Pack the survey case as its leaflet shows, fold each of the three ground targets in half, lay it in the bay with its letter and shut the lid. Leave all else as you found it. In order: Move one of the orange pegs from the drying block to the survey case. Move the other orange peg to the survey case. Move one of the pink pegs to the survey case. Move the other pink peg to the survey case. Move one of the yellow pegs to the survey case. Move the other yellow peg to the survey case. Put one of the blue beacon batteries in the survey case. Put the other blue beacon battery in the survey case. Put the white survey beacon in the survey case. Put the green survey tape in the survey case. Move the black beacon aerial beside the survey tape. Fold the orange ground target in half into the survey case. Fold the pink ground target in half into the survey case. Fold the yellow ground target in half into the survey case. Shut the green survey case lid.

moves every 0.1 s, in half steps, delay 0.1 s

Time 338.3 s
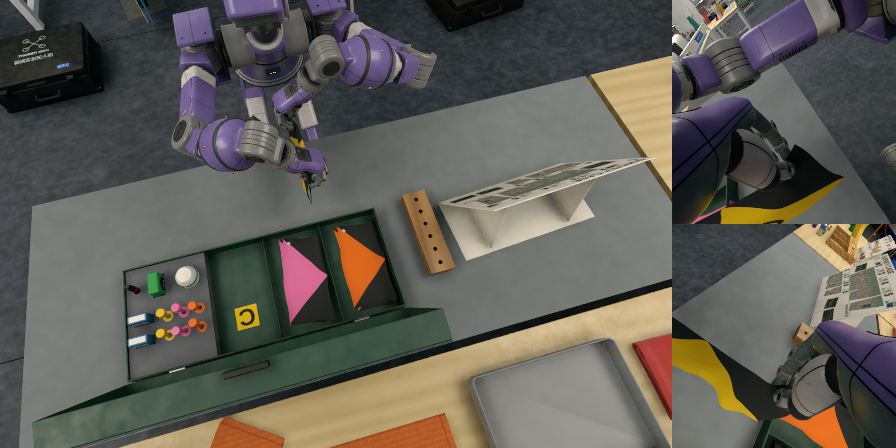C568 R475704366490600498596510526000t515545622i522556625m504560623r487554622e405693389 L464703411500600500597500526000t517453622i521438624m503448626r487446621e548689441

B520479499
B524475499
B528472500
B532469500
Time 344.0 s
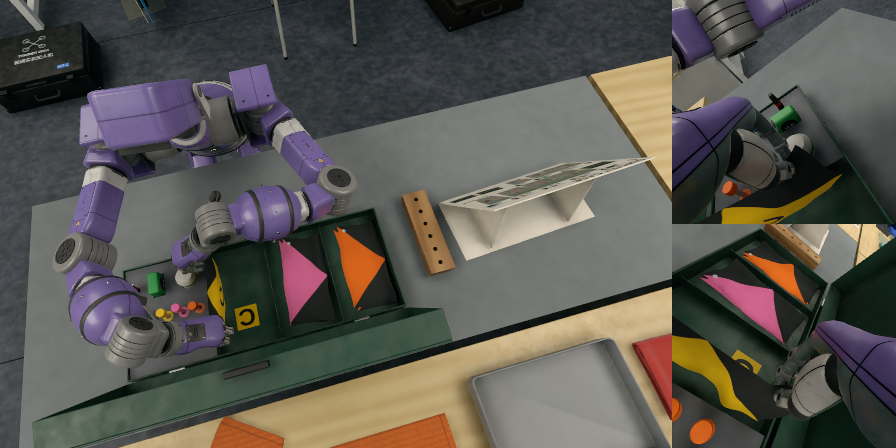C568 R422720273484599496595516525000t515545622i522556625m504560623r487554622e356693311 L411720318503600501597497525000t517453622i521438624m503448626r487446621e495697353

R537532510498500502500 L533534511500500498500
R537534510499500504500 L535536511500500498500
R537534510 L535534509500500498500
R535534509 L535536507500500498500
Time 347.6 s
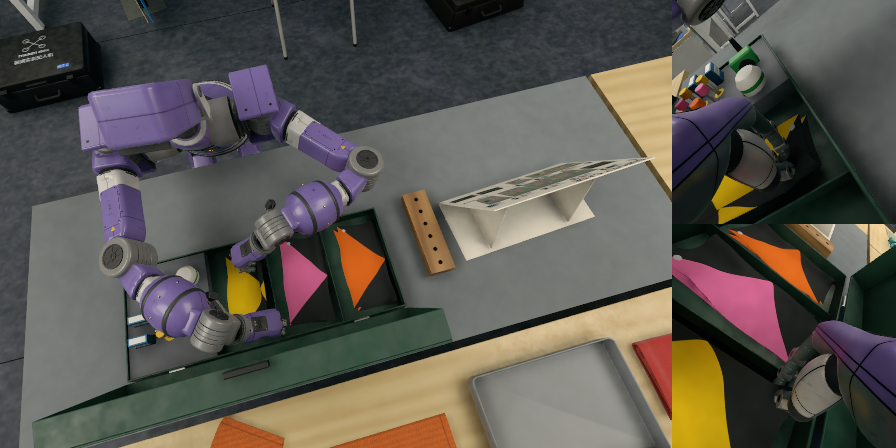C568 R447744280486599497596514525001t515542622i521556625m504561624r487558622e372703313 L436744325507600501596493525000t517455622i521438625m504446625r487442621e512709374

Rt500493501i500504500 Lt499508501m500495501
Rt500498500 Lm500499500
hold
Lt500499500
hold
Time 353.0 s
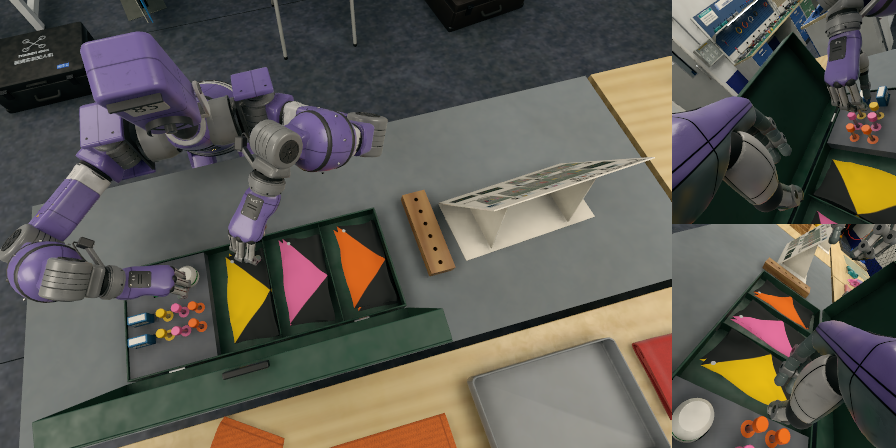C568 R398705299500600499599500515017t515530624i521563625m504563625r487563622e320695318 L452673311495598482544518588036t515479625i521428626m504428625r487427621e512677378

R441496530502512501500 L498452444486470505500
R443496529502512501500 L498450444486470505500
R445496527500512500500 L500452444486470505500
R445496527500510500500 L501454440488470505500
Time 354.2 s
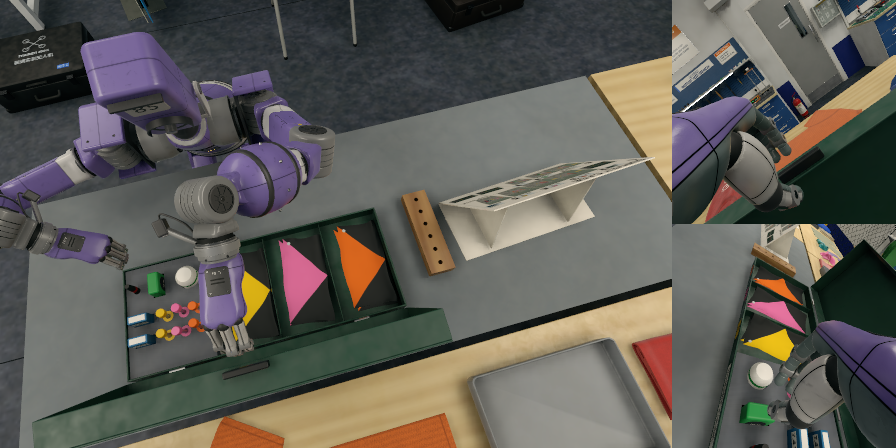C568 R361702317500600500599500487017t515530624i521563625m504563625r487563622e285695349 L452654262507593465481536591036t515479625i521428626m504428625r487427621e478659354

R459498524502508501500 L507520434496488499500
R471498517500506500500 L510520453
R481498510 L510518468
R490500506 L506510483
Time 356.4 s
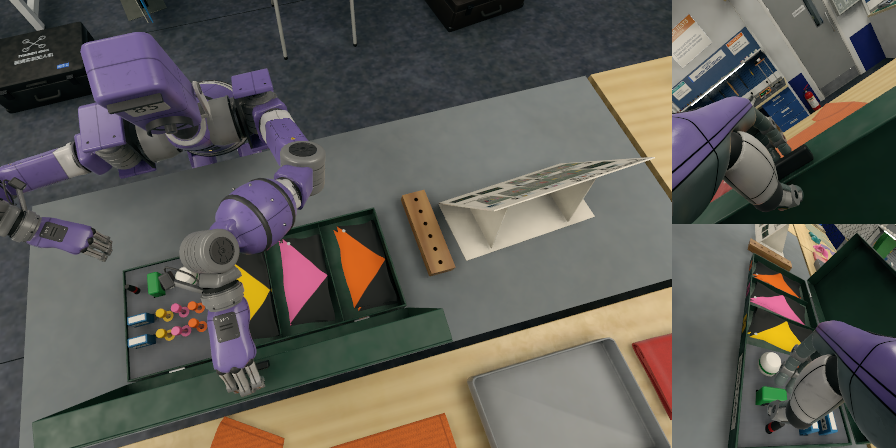C568 R354701321500600500599500483017t515530624i521563625m504563625r487563622e280694358 L453668252510593464476538590031t515476625i521431626m504431625r487430621e477666350

Lt501495499i500503499m500501500r500502500
Lt500499500i500501500m500501500
L500498500
hold
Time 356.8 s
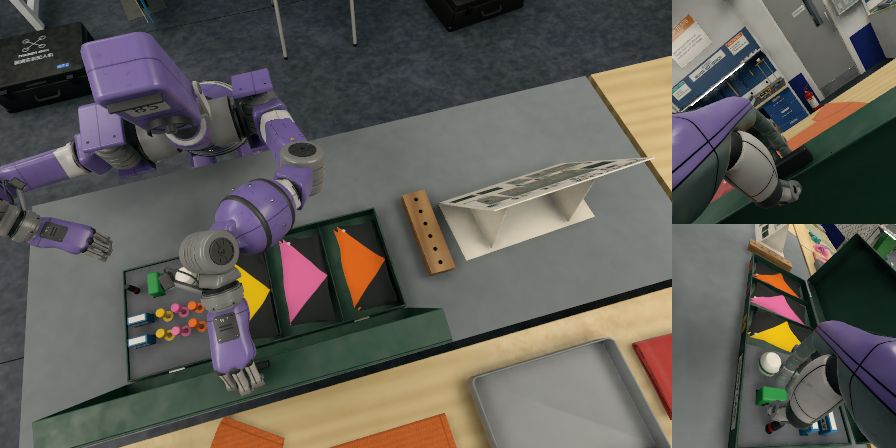C568 R354701321500600500599500483017t515530624i521563625m504563625r487563622e280694358 L453668252510593464476538590026t515474625i521434625m504433625r487433621e477666350

R500500500500502500500
hold
Lt500498500
Lt500498499
hold
L501498504
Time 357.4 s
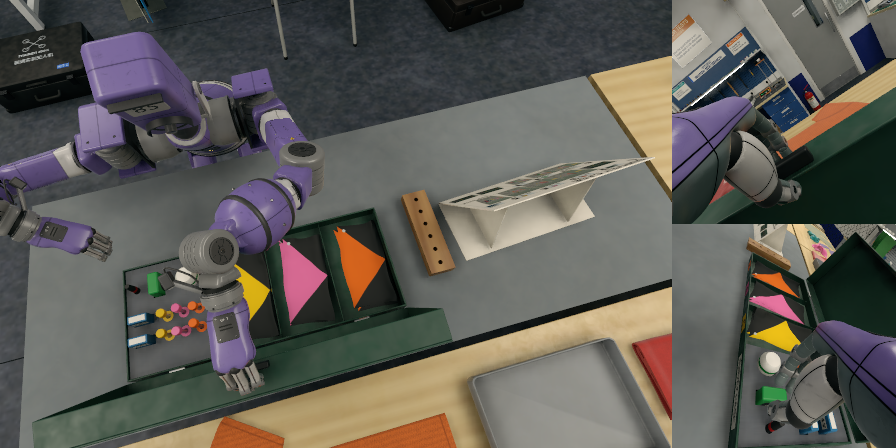C568 R354701321500600500598500482017t515530624i521563625m504563625r487563622e280694359 L453668252510593464476538590026t515474625i521434626m504433625r487433621e477666350

L499498510t500498500
L496498515
L493498519
L494496523t500501500
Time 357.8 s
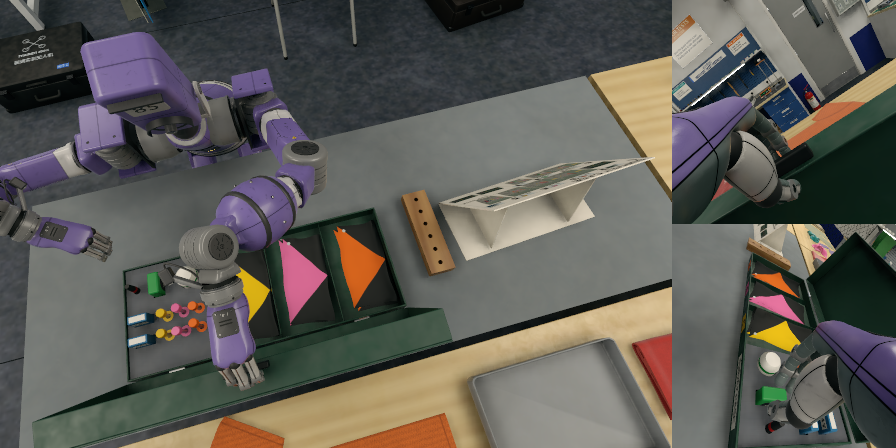C568 R354701321500600500598500482017t515530624i521563625m504563625r487563622e280694359 L453667254510593463476538589025t515472624i521432626m504432625r487430622e479666351

L492494529
L490494530m500502500r501503500
L491494529498500499500i500502499r501504499
L491494529e515490514
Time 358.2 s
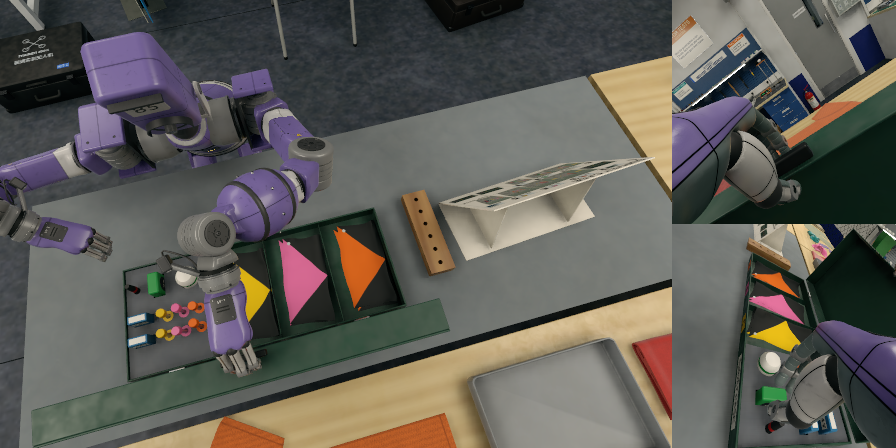C568 R354701321500600500598500482017t515530624i521563625m504563625r487563622e280694359 L452666260510592463476539589026t515473624i521432626m504432626r488431622e483666353

L491496529m500503499r500504499
L490496530r500504499
L490496530r500504499
L490498530
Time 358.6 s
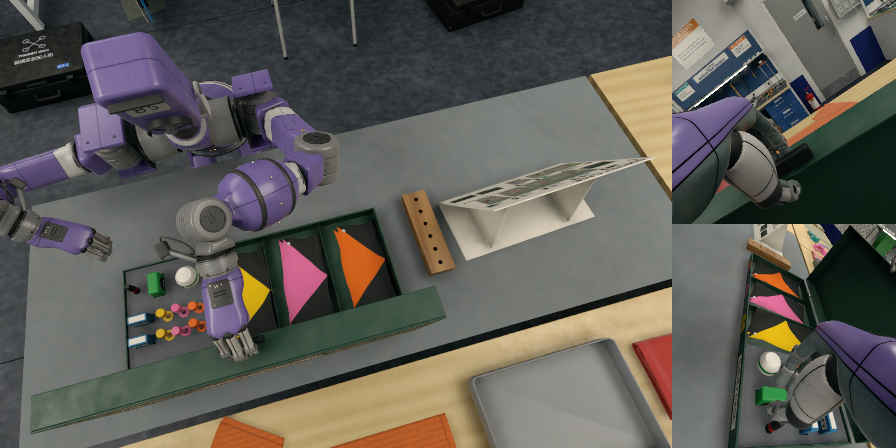C568 R354701321500600500598500482017t515530624i521563625m504563625r487563622e280695359 L450666265510592462476539589025t515473624i521433625m504433625r487432622e485664356

L490498530r501504499
L491498529
L491500527500500500500
L491500527
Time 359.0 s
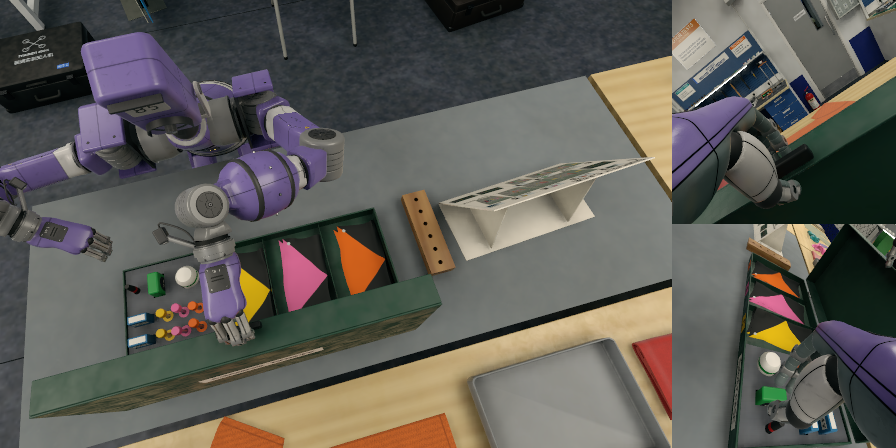C568 R354701321500600500598500482017t515530624i521563625m504563625r487563622e280695359 L448665271510592462477539589025t515473624i521433625m504434625r488433622e488664358

L491500529
L492500529500500500500
L492500529498500499500r500503499
L492502529
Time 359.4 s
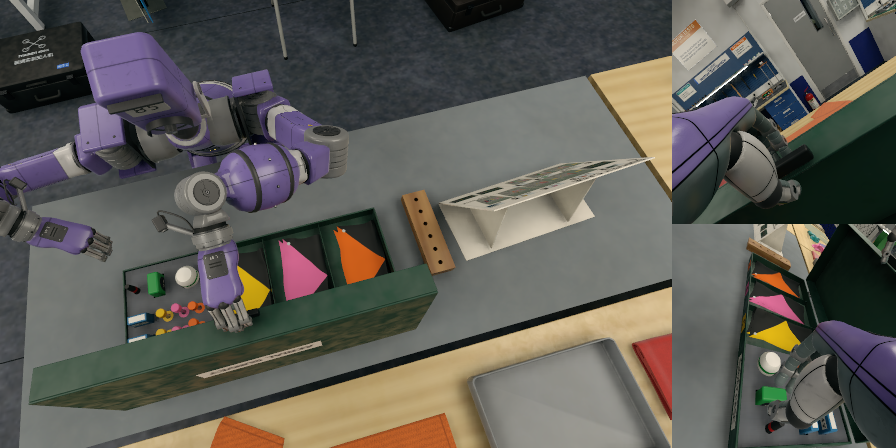C568 R354701321500600500598500482017t515530624i521563625m504563625r487563622e280695359 L447666277510592461477540589025t515473624i521433625m504434625r488433621e490664360

L491504527e508492510
L491504527
L491504529i500500501r500502500
L493504527
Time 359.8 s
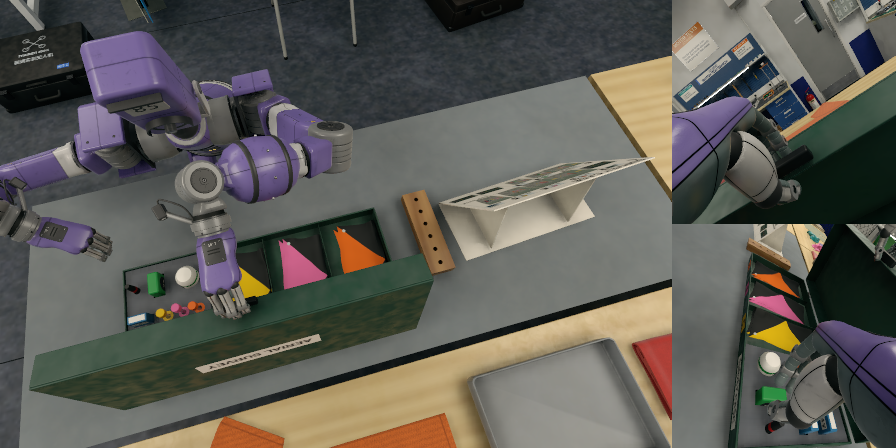C568 R354701321500600500598500482017t515530624i521563625m504563625r487563622e280694359 L446666282510592461476540588025t515473624i521434625m504434625r488434621e492663361

L493504525m499500500
L494504521500500500500
L495502517i500500499
L496502514m500501499
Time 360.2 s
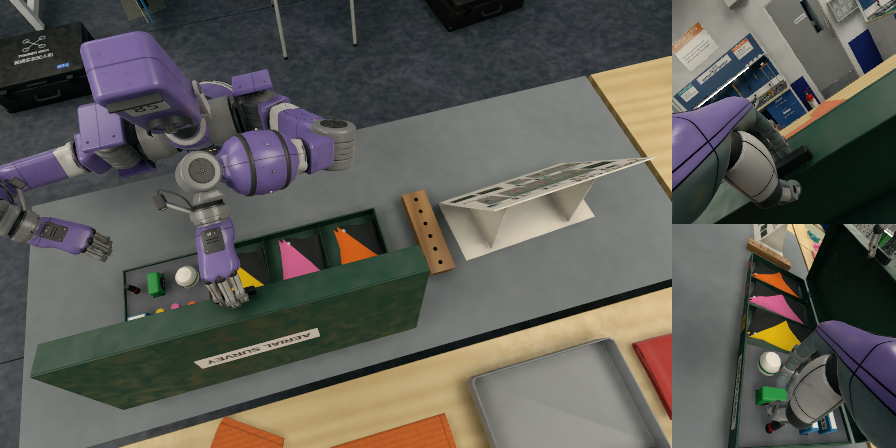C568 R354701321500600500598500482017t515530624i521563625m504563625r487563622e280694359 L444667287510591461477540588025t515473624i521433626m503433625r488433622e494664363

Lr500501499
L499500504m501501499
Lm501501500
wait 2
Lr500501500
L501500498 B499500500
L501500496 B498500500
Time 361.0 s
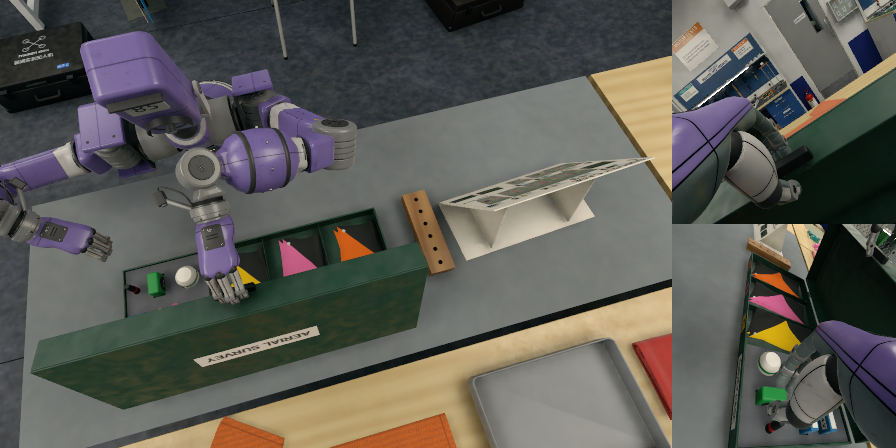C568 R354701321500600500598500482017t515530624i521563625m504563625r487563622e280694359 L444667288510592461477540589025t515473624i521433625m504433625r487433621e494664363

L503500495 B496499500
L504498493 B495499500
L504498491 B494498500
L507500489 B493498500
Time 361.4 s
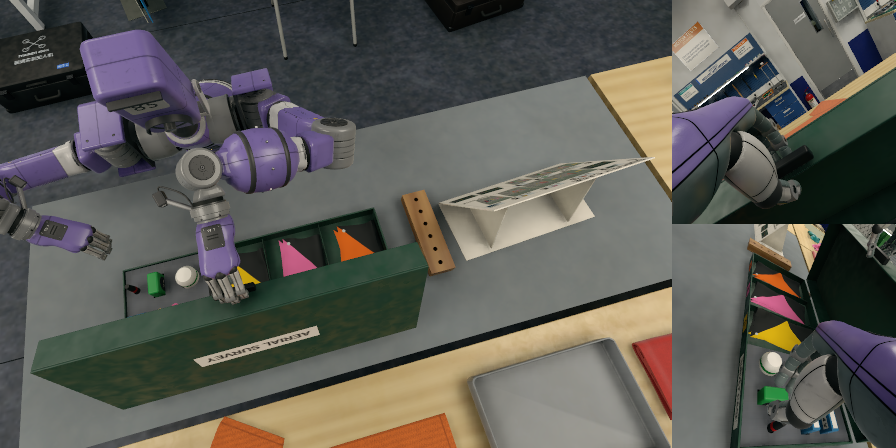C568 R353701323500600500598500482017t515530624i521563625m504563625r487563622e279694360 L444667288510592461477540589025t515473624i521433625m504433625r487433621e493664364

L508500486 B492498500
L508500486 B491498500
L510500484m500500501 B490497500
L511500482m500500501 B490497500
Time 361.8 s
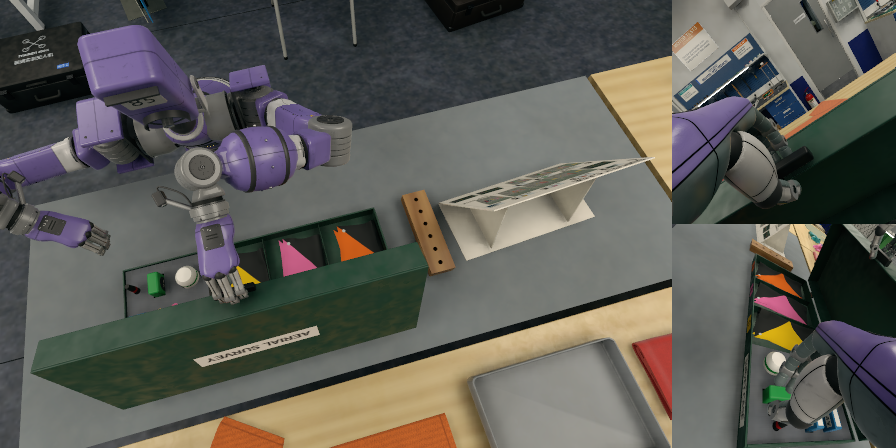C568 R351701326500600500598500482017t515530624i521563625m504563625r487563622e278694363 L444667288510592461477540589025t515473624i521433625m504433625r487433621e491664366

L512500478 B489497500
L514500477m500500499r500501500 B487497500
L514500477m500500499r500499500 B486496500
L514500477r500499500e498498499 B486496500
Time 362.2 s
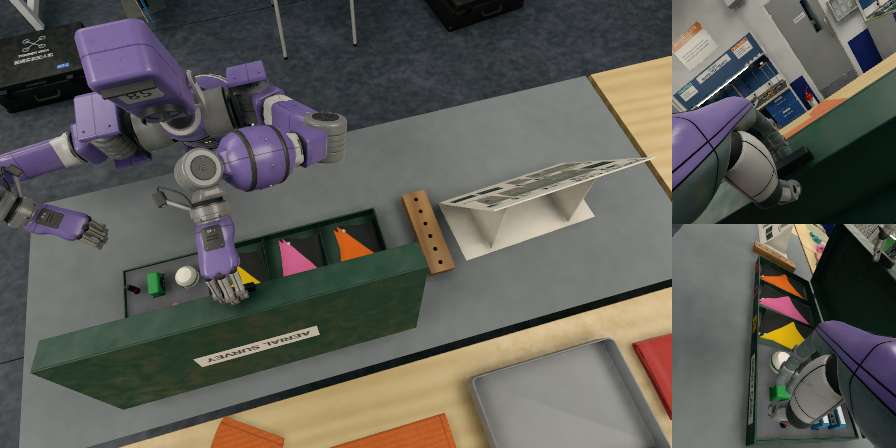C568 R349701330500600500598500482017t515530624i521563625m504563625r487563622e275694367 L444667287510592461477540589025t515473624i521433625m504433626r487434621e489665369

L513500474 B486496500
L516500471 B485496501
R500498500 L517500473 B484496501
L518500472498500499500 B483495500
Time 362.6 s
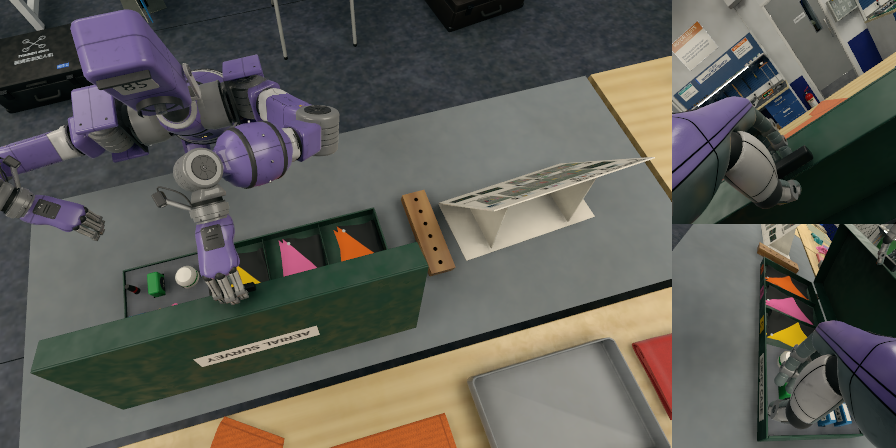C568 R345701336500600500598500482017t515530624i521563625m504563625r487563622e272694374 L444667288510592461476540589025t515473624i521433625m504433625r487432621e484666375

L516500471 B483495500
L514500471 B484495500
L516500469 B483496500
L518500470 B483496500
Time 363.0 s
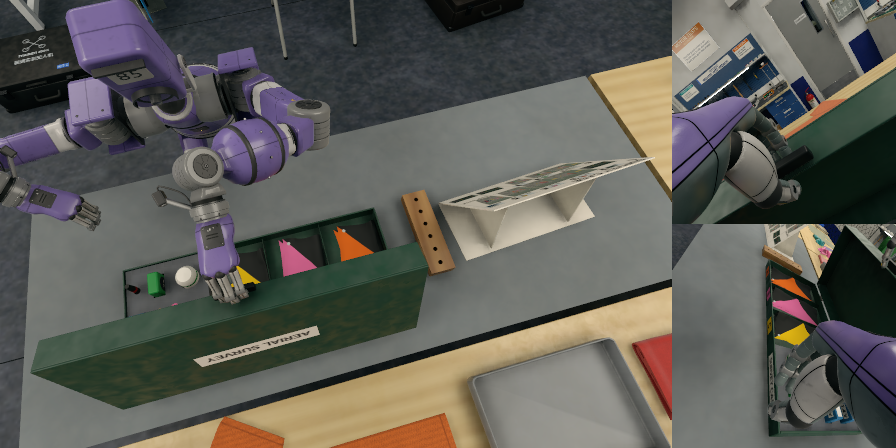C568 R342701342500600500598500482017t515530624i521563625m504563625r487563622e268694380 L444667288510591461477540588025t515473624i521433625m504433625r487432621e478667380

L518498472 B483496500
L518498470 B483495500
L518500470 B483495500
L516500471 B483495500
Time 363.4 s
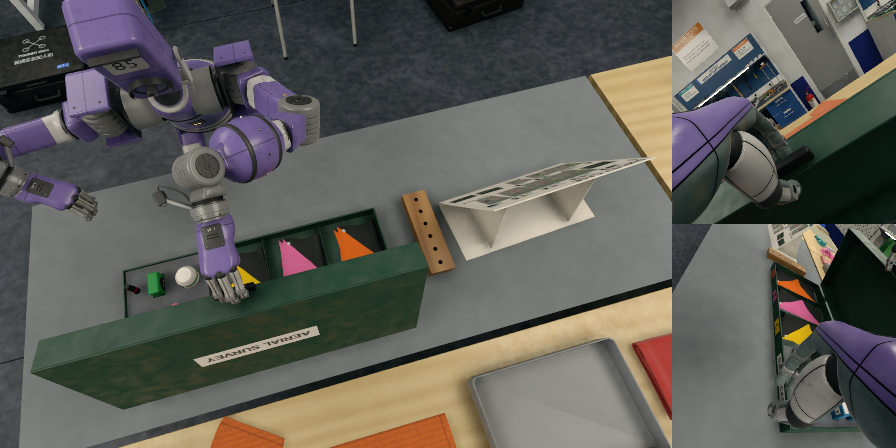C568 R338701349500600500598500482017t515530624i521563625m504563625r487563622e264694387 L444667288510591461477540588025t515473624i521433625m504433625r487432621e472668384

L516500471 B483496500
L518500472 B484496500
L515500473 B485496501
L515500473 B485495501
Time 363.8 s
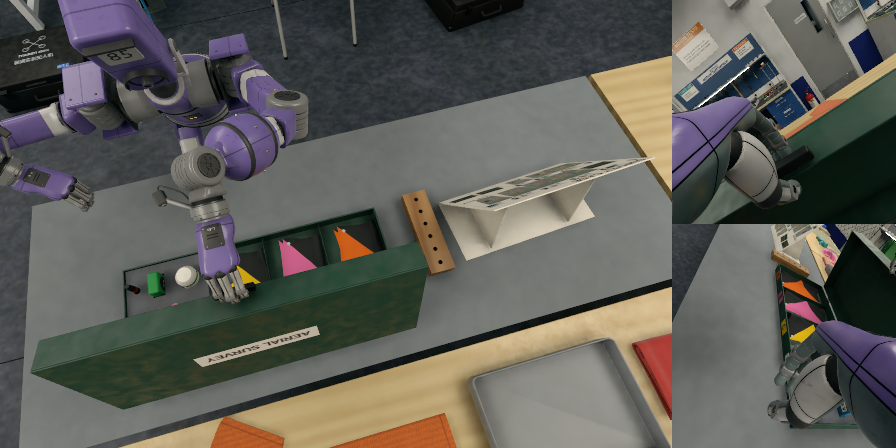C568 R334701355500600500598500482017t515530624i521563625m504563625r487563622e261694393 L444667288510591461477540588026t515473624i521433625m504433625r487432621e465668387

L515500475e485494494 B485496500
L514500477 B486496500
L514498479 B487497500
L512500476i500501500r500501500 B488497500
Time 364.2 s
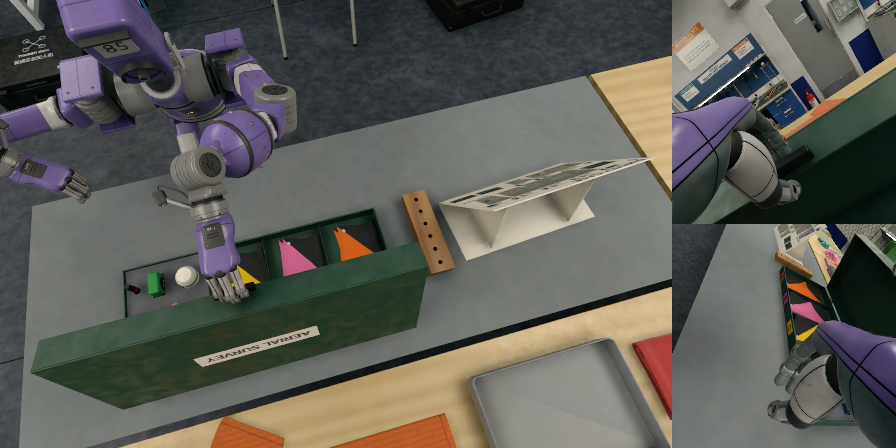C568 R331701360500600500598500482017t515530624i521563625m504563625r487563622e258694398 L444667288510591461477541588026t515473624i521433625m504432625r487432622e459668391

L511500480 B489497500
L511500482 B489497500
L509500482 B490497500
L508500486 B491497500
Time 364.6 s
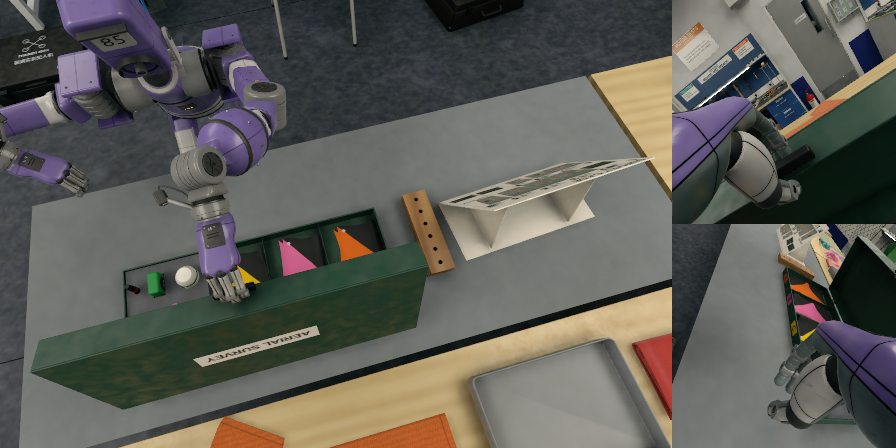C568 R329701364500600500598500482017t515530624i521563625m504563625r487563622e255694402 L444667288510591461476540588025t515473624i521433625m504433625r487432622e452668393

L507500487 B493498500
L507500489m500501500 B494499500
L504500491 B495499500
L504500493 B496499500
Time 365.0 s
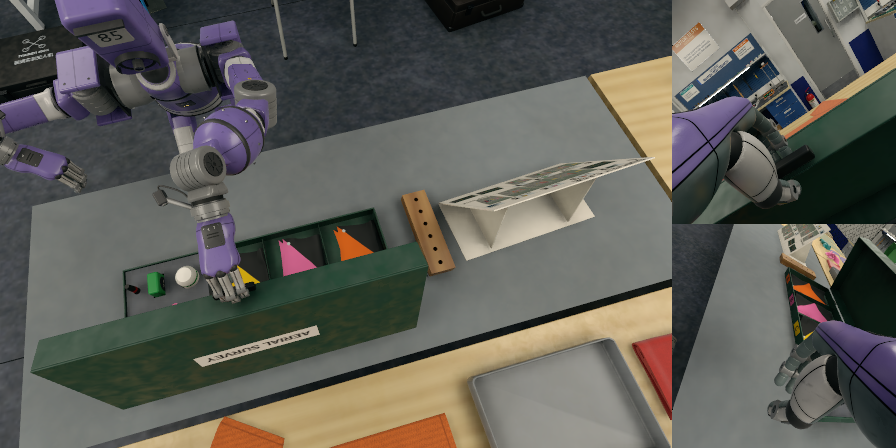C568 R327701367500600500598500482017t515530624i521563625m504563625r487563622e254694404 L444667288510591461477541588026t515473624i521433625m504433625r487432622e449668394

L503500495 B497499500
B498499500
hold
L500500500r500501500
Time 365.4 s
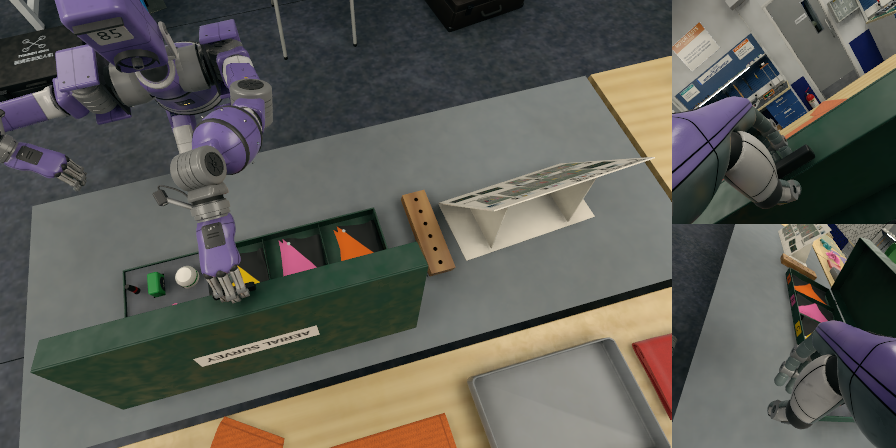C568 R327701368500600500598500482017t515530624i521563625m504563625r487563622e253694405 L444667288510591461477541588025t515473624i521433625m504433626r487432622e447668395

Lm500501499
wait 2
L499500504m500501500
L498502508
L496502514m500502500r501501499
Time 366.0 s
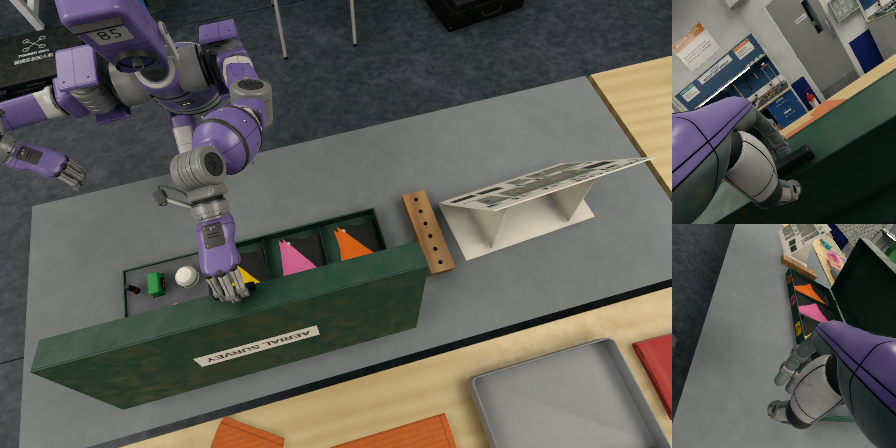C568 R327701368500600500598500482017t515530624i521563625m504563625r487563622e253694405 L444667288510591461477541588025t515473624i521433625m504433625r487432622e447668395

L495504517498500499500
L494506521494500498500
L493508525492500498500
L493510527492500498500r500502500
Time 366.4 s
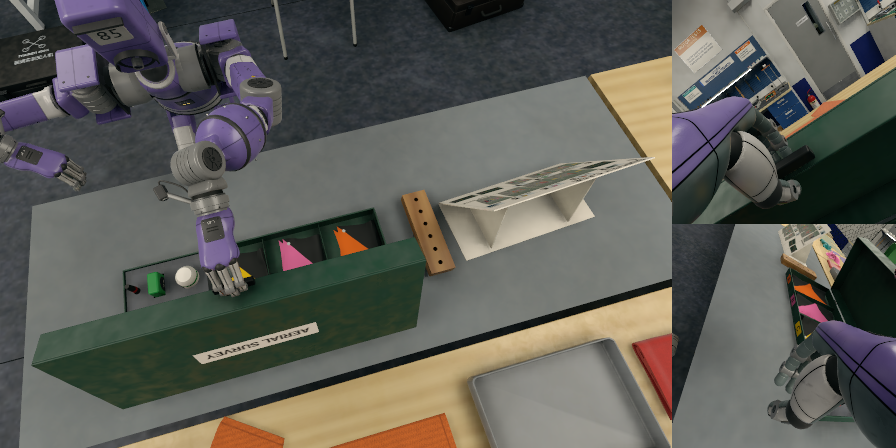C568 R327701368500600500598500482017t515530624i521563625m504563625r487563622e253694405 L443668292511590458477544587025t515473624i521433625m504433626r488433621e456670398

L493510527490500497500
L493510527490500497500r499501500
L493510525490500497500
L493512525492500498500
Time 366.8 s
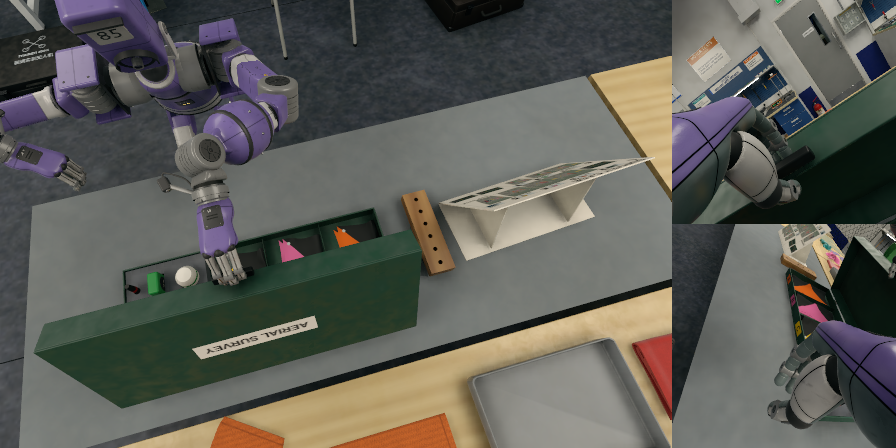C568 R327701368500600500598500482017t515530624i521563625m504563625r487563622e253694405 L442670297513587452478550584025t515473624i521433625m504433626r488433622e464673402

L493514525492500498500
L493514525492500498500e527508522
L493514525490500499500m500501499
L493514525490500497500
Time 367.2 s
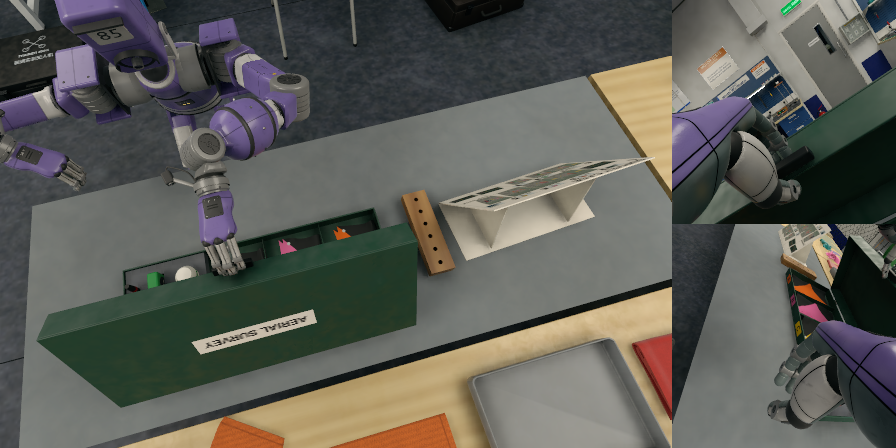C568 R327701368500600500598500482017t515530624i521563625m504563625r487563622e253695404 L441673302515583446479556580025t515473624i521433625m504434625r487433621e470675406

L493514525492500498500
L493514525492500498500
L494516523490500497500
L496516524490500497500
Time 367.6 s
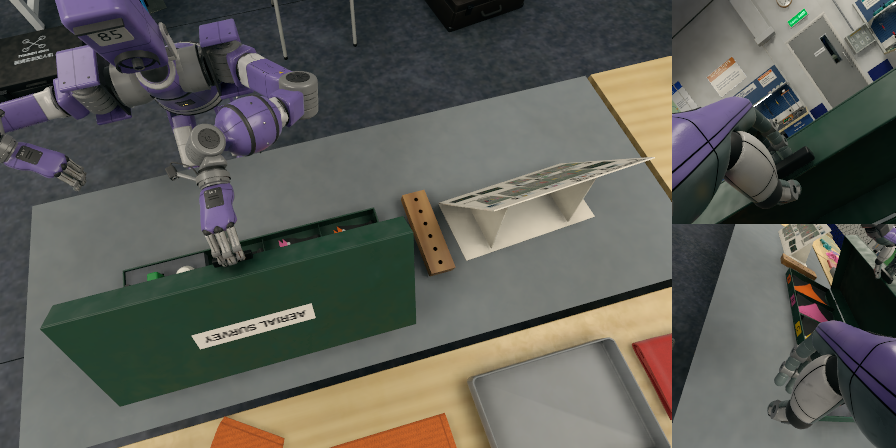C568 R327701368500600500598500482017t515530624i521563625m504563625r487563622e253695404 L439676307516579440480562576025t515473624i521433625m504434625r487433621e474679410

L494518523492500498500r501500500
L494516521492500498500
L495514517494502498500
L497510512496502499500m500500501
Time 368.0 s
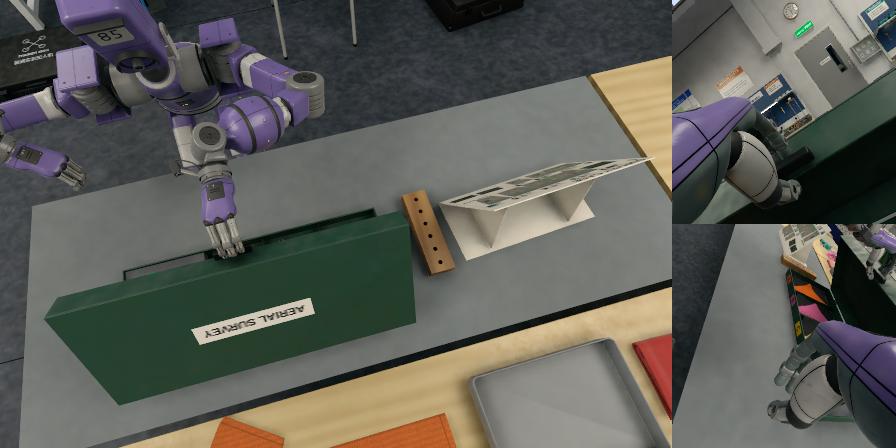C568 R327701368500600500598500482017t515530624i521563625m504563625r487563622e253695404 L438679312517574435481567572025t515473624i521433625m504434625r488433621e478682412

L497506505496500499500r499500500
hold
L500502500
hold
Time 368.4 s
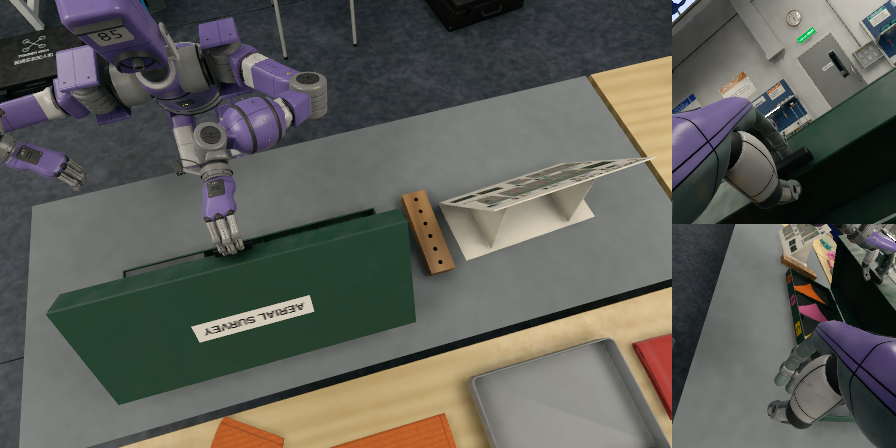C568 R327701368500600500598500482017t515530624i521563625m504563625r487563622e253695404 L438680313518573434481569570025t515473624i521433625m504433626r487433621e478683413

hold
L499502504
L498506506498500499500
L499510510496500499500e508504508
L499512512494500498500e510504511
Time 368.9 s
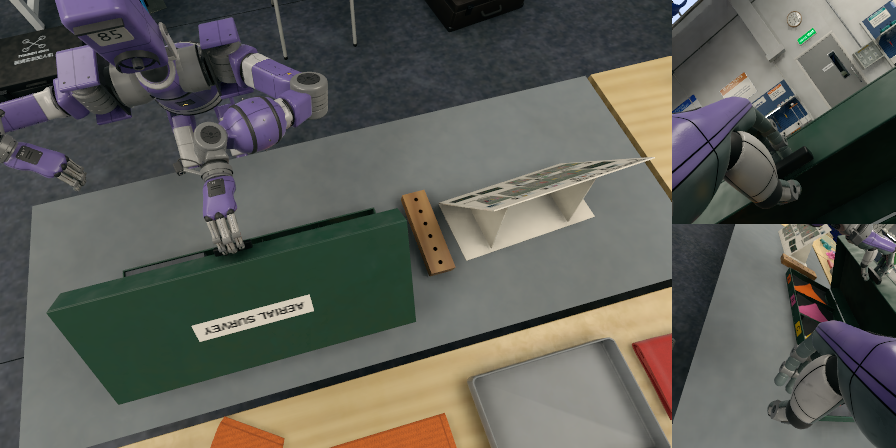C568 R327701368500600500598500482017t515530624i521563625m504563625r487563622e253695405 L437681314518572433482569570025t515473624i521433625m504433626r487433621e479683413

L496514515492500498500
L495516517492500498500
L495516519492500498500
L492518521
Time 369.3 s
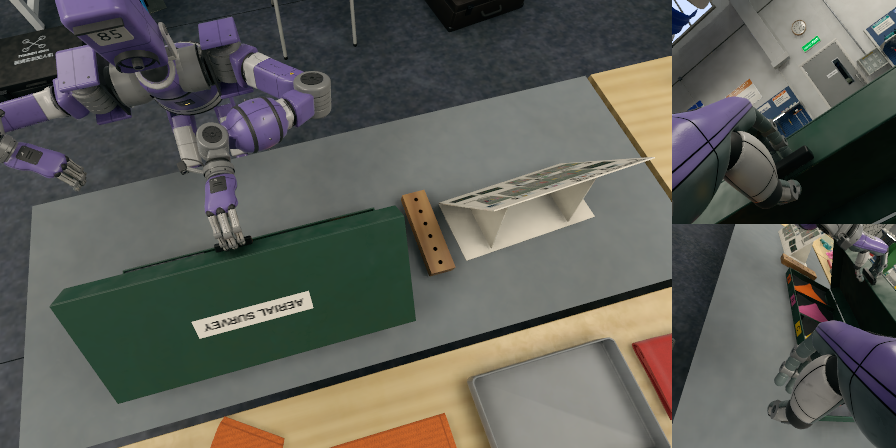C568 R327701368500600500598500482017t515530624i521563625m504563625r487563622e253695405 L437683317519568429483573566025t515473624i521433625m504433626r487433621e480685415

L492518521498500499500
L495518519
L497520520
L497520520
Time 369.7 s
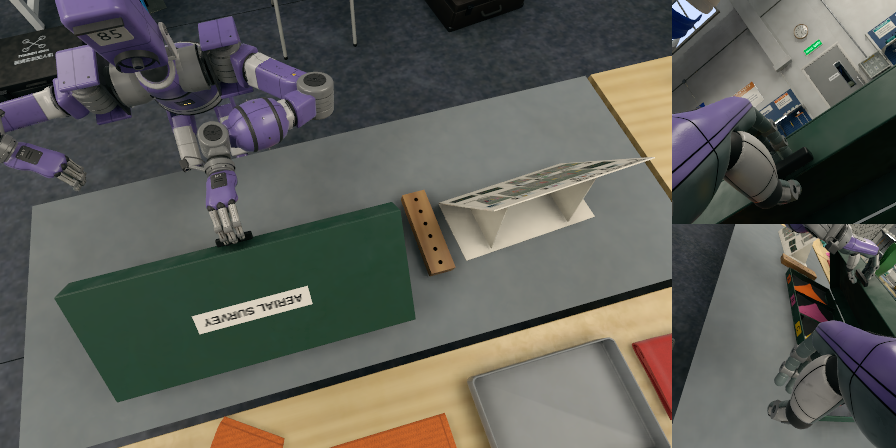C568 R327701368500600500598500482017t515530624i521563625m504563625r487563622e253695405 L435688322519567428483574565025t515473624i521433625m504434626r487433621e483688417

L495520519
L495520519
L495520519
L495518517e504502507
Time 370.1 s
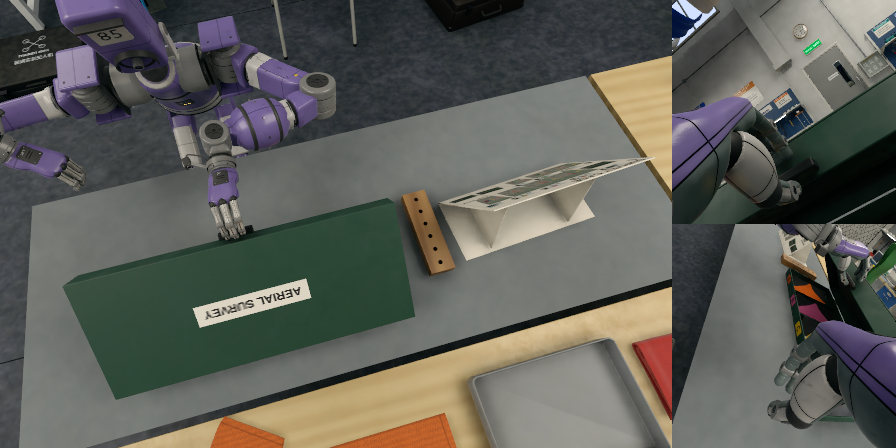C568 R327701368500600500598500482017t515530624i521563625m504563625r487563622e253695405 L435691325519567428483574565026t515474624i521433625m504434626r487433621e484690418

L496516515t500499500e504500507
L498514514
L497514510t500498500
L498508506
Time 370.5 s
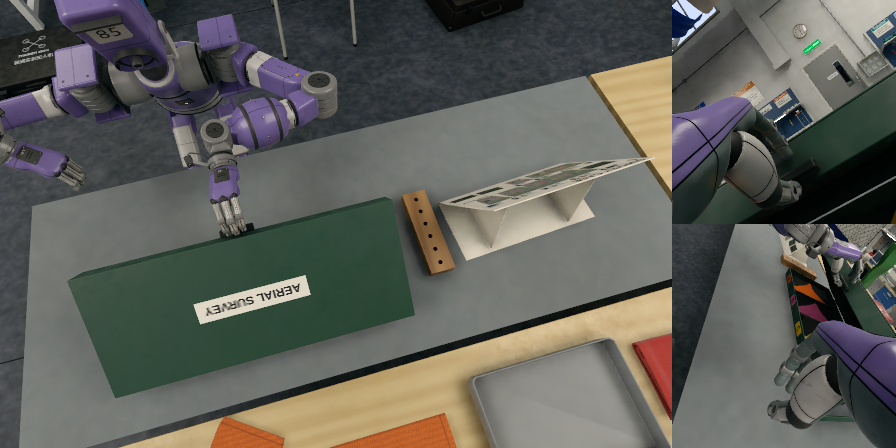C568 R327701368500600500598500482017t515530624i521563625m504563625r487563622e253694405 L434695329519567428483574565026t515474625i521433625m504434626r487433621e484690420

hold
Lt500498500
L500500500
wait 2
L500500500496500499500t500498499
L500500500492500498500
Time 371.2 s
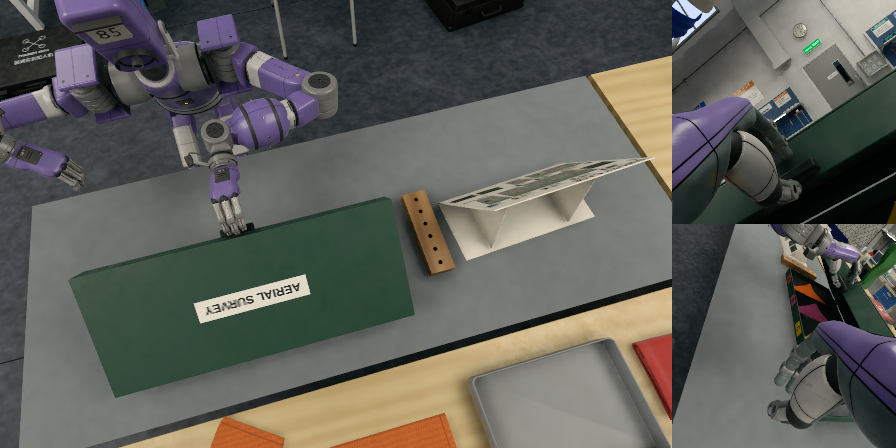C568 R327701368500600500598500482017t515530624i521563625m504563625r487563622e253694405 L434696329519566428483575564025t515474625i521433625m504434626r487433621e485691420

L501502498488500497500
L499502498486500496500
L500504500485500496500
L500504500483500495500t501497499
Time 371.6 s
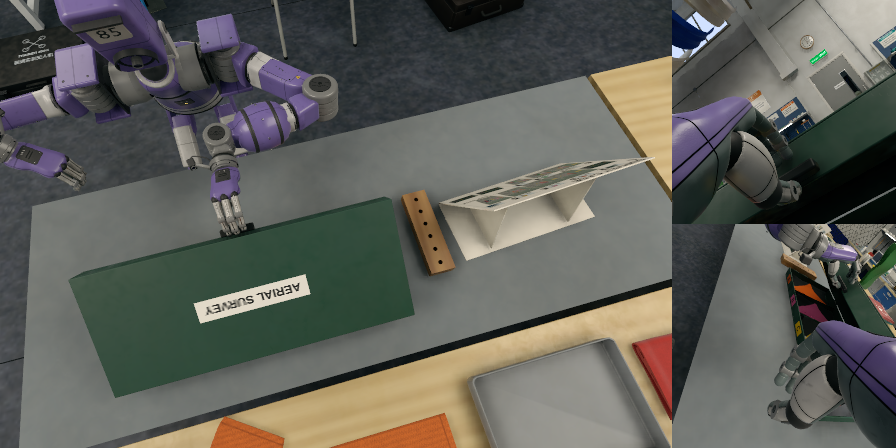C568 R327701368500600500598500482017t515530624i521563625m504563625r487563622e253694405 L434696329521559422485581557026t515474624i521433625m504434626r487433621e485694420

L501504498482500497500
L499502498485500496500t501497500
L499502498486500496500t501496500e501506498
L501502498490500497500
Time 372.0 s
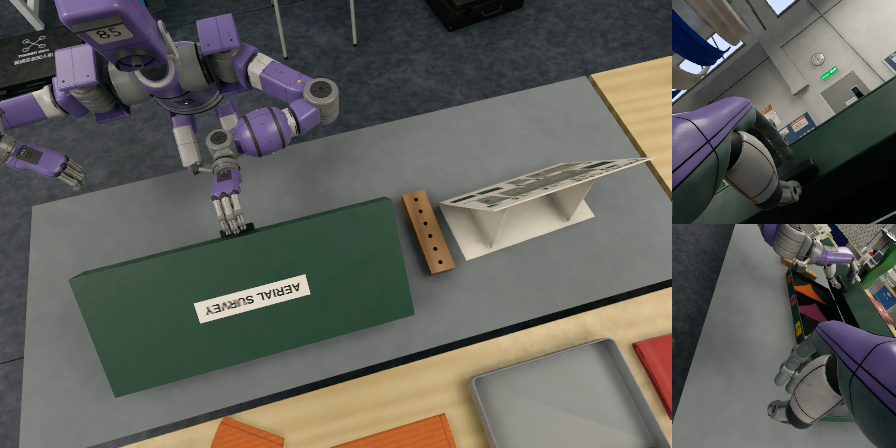C568 R327701368500600500598500482017t515530624i521563625m504563625r487563622e253694405 L433696329522549416488587547026t515474624i521433625m504434626r487433621e485697420

L501500498
hold
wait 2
Li500497500m500498499r501496500
Lt500495500i499495501m500495502r501495501
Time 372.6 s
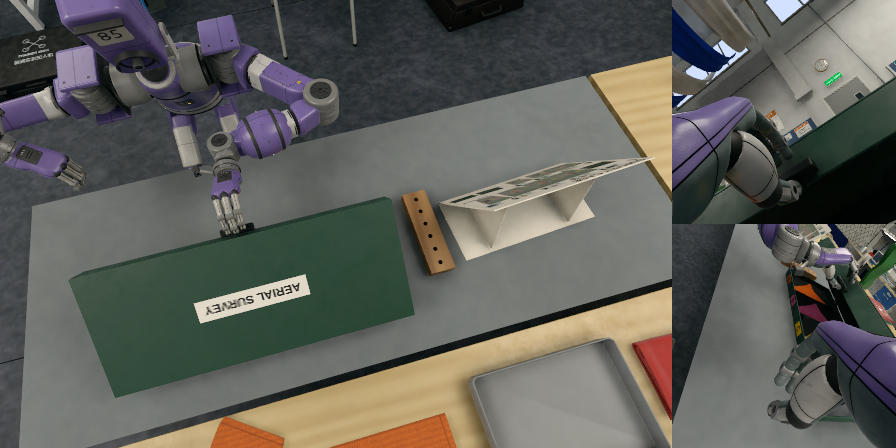C568 R327701368500600500598500482017t515530624i521563625m504563625r487563622e253695405 L433696329522547415488588545026t515474625i521433625m504434626r487433621e485698420

Li499495501m501495502r501495501
Li500495501m501495502r500495501
Li501495501m500495501r500495501
Li501495501m500495501r500495501
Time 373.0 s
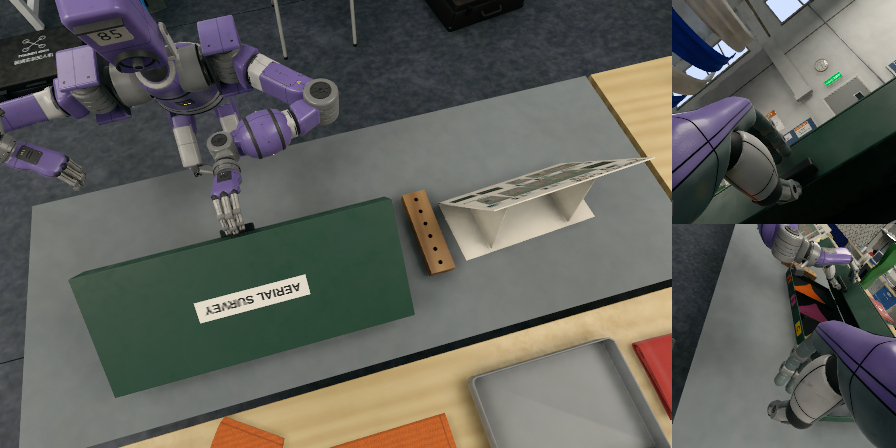C568 R327701368500600500598500482017t515530624i521563625m504563625r487563622e253695405 L433696329522547415488588546032t515474625i520427626m505428628r488426623e485698420

Li501495500m500495501r500495501
Li500495500m500495501r500495500
Li500495500m500495501r499495500
Li500495500m500495501r499495500
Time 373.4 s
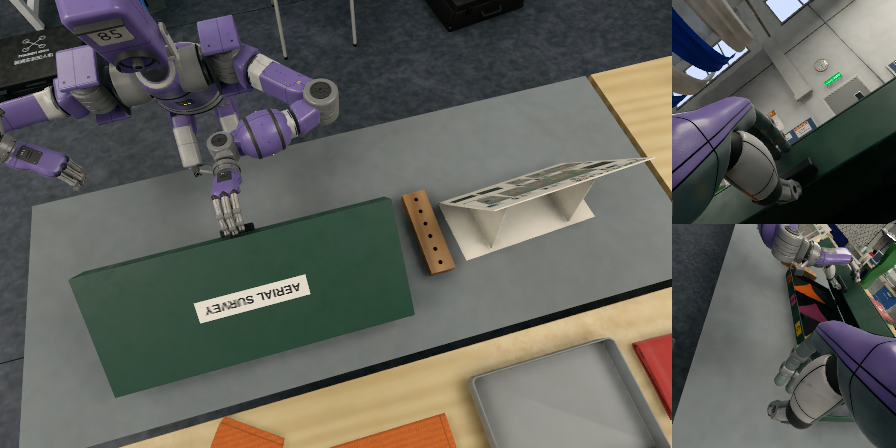C568 R327701368500600500598500482017t515530624i521563625m504563625r487563622e253695405 L433696329522547415488588546038t515474625i521420627m505421629r488420623e485698420

Li501495500m500495501r499495500
Li501495500m500495501r500495500
Li500495500m500495500r500495500
L502500499496500499500i500495500m500495500r500495500
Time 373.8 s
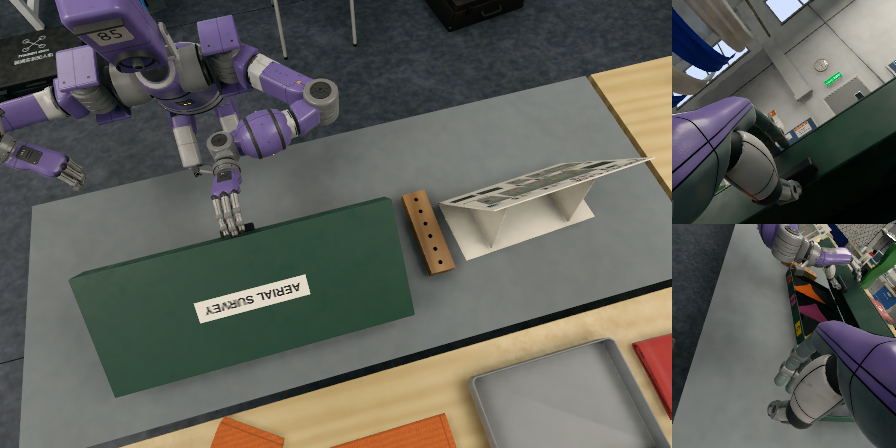C568 R327701368500600500598500482017t515530624i521563625m504563625r487563622e253695405 L433696329522547415488588546045t515474625i522414627m505415630r487413624e485698420

L502500501494500498500i500495500m500495500r500495500
L502500501490500497500i500495499m500495500r500495500
L502500501486500496500i500495499m500495500r500495500
L501500502485498496500i500495499m500495500r500495499
